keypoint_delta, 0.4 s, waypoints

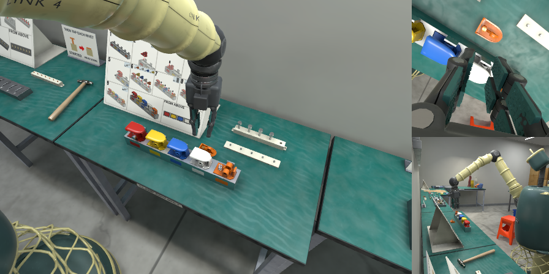R -3 482 439, -2 100 -9, 98 0 -18, 25. Base. Camera 637, 1 77 64, 100 -1 0

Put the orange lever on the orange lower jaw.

R513526472489496543485496592 B500500500
